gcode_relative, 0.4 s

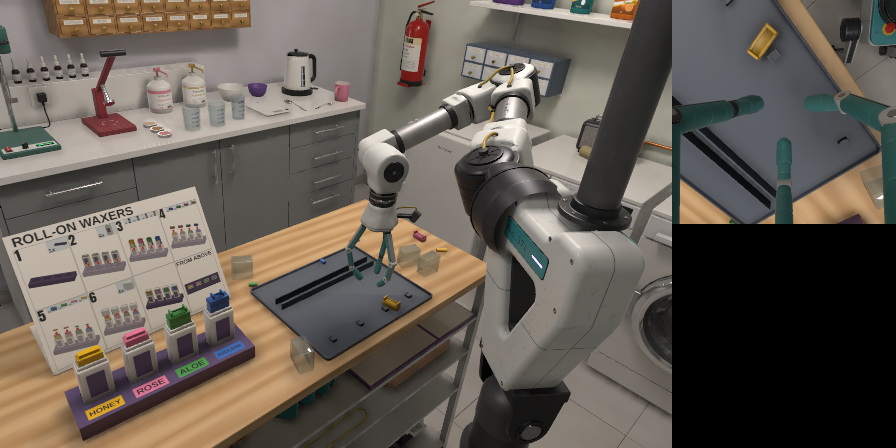R 156 -430 120, 1 0 -100, 56 83 0, 44, tips 0 -28 199, 25 14 199, -25 14 199. Base. Camera 395 517 811, -13 -86 -49, -99 11 6

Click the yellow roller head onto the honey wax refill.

G91 G1 X-44.9 Y-12.2 Z-37.2 A0.1 B0.5 C-6.0 S44.1
